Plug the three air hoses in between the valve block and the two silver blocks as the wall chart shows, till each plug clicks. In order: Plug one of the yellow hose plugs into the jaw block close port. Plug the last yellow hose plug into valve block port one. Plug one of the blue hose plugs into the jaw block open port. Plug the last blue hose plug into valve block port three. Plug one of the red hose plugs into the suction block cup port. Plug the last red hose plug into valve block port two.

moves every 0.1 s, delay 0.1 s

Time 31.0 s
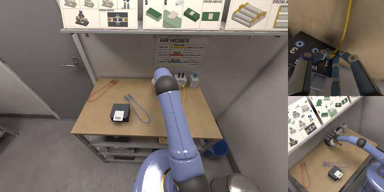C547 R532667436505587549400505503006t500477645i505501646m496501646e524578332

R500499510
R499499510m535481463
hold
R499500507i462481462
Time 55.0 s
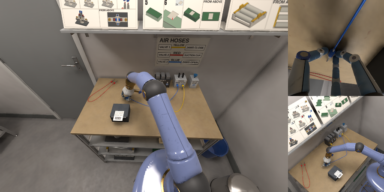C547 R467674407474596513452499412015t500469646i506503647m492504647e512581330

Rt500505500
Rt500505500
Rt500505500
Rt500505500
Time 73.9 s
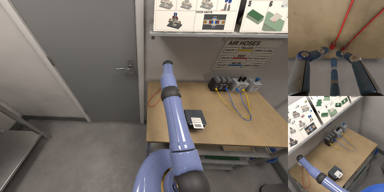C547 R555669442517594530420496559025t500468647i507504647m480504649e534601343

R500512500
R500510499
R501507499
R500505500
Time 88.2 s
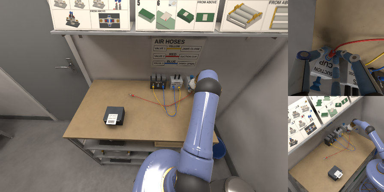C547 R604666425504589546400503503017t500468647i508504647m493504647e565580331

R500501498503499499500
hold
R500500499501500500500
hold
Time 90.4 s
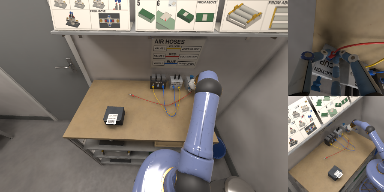C547 R604667428505587549400504502006t500478645i506501646m496502646e565581332

R498498510501499500500
hold
R498499508
R498499506
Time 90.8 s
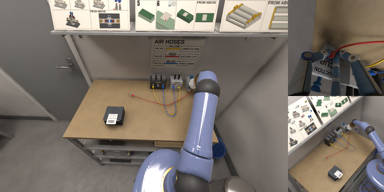C547 R604667429505587549400504503006t500478645i507501646m497502646e565582333

R498499505
R498499504
hold
hold
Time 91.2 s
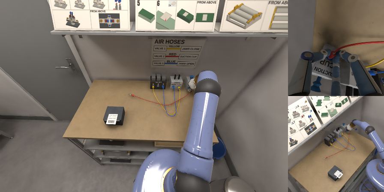C547 R604667429505587549400504503006t500477645i506500646m497502646e565581332

Rt500511494i476489482m521488482
Rt500484500i501504501m496502501
Rt500484499
Rt500483498
Rt500495499m493506502
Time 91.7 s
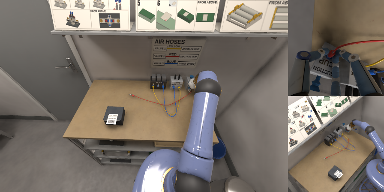C547 R604667429505587549400504502014t500467645i509501647m497501645e565581332

Rt500505501i497501499m489508504
Rt500510502m486509505
Rm483509506
Rt500505500m480509507
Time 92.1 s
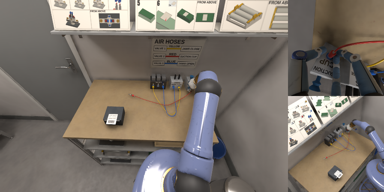C547 R604667429505587550400504502018t500465645i510505648m496504645e566581332

Rm479508508
Rm479506507
Rm479504506
R498498504m480502505
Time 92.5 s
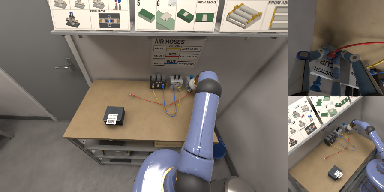C547 R604667429504587550400504502016t500470645i508504647m493506647e566581332

R498494501500499500500m481501505
R498489497500498500500m482500504
R496482489499496500500m484500503
R491478483498493500500m491499501
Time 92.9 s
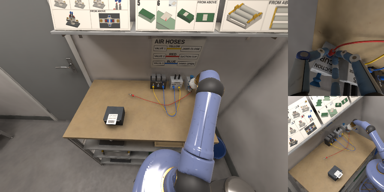C547 R604664427503587550400504499020t500470645i507504647m485504650e566579330

R480478481497491500500m505500498
R467482483497489501500t500499501
R453488488496487501500t500498501
R443494493496487500500e477487495
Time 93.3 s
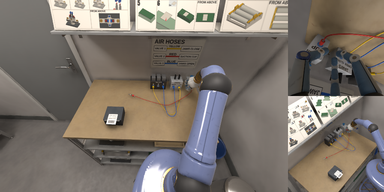C547 R593656420496588547401504485021t500470645i507504647m485504649e564569324

R439498496496487500500t500499501e475490498
R439500496497487501500e478493499
R440501496497487501500
R438499497497487500500
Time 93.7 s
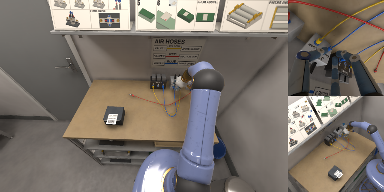C547 R566655418488590541406503466021t500468647i507504647m486504648e554563322

R438498497497487499500
R438497497497487499500
R438498497497487500500
R437499497497487500500
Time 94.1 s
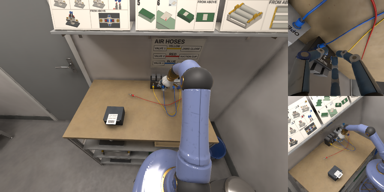C547 R539654417482592534415502448021t500468647i507504647m486504648e544562322

R437499496497487499500e474505505
R438499496497487499500e472507505
R437498497497487499500
R437498497498487499500
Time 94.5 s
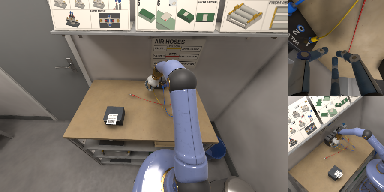C547 R511654416477594526426501432021t500468647i507504647m486504648e533564324

R442499497498488499500
R449501497498488499500
R457505497498489499500
R467509497498490499500
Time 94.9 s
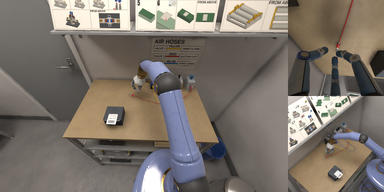C547 R486655415475595518440500420021t500468647i507504647m486504648e523571327

R479512499499491499500
R489514500499493500500
R496511500500496500500
R499506500500498500500
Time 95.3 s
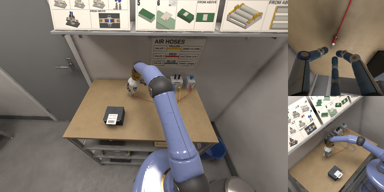C547 R478660414475596513450499413021t500468647i507504647m486504648e518578330

R500502499
hold
hold
hold
R501503500500499500500
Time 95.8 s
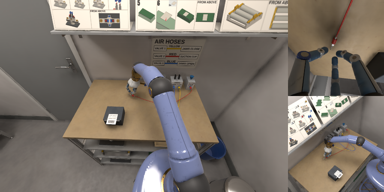C547 R478661414475596513451499413021t500468647i507504647m486504648e518579331

R502509500500498500500
R503516500500497500500
R503521499500497500500
R503520499501498500500
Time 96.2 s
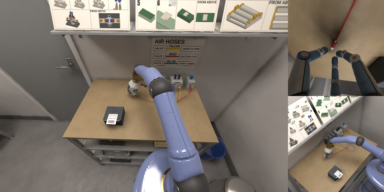C547 R479666414474596512454499411021t500468647i507504647m486504648e519581332

R502517500501498500500
R501512500500499500500
R501509500
R500506500
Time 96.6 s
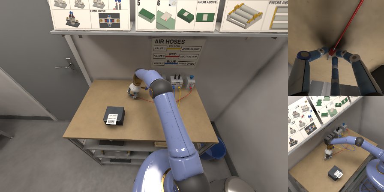C547 R479673414474596512456499410021t500468647i507504647m486504648e519583334

R500505500
hold
Rt500499500
hold
Ri500499500
Rt500502500i498498500m508500498
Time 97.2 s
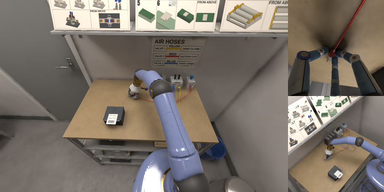C547 R479674414474596512456500410020t500469646i507504647m486504648e519584334

Rt500504500i497498500m510498498
hold
Rt500504500
Rt500504501
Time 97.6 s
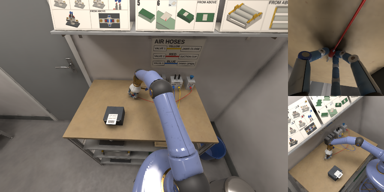C547 R479674414474596512456500410013t500472646i505502647m492503648e519584334

Rt500504501
Rt500505500m504499499
Rt500502499i497499499m504499498
R499501498t500504498i493497496m508496495
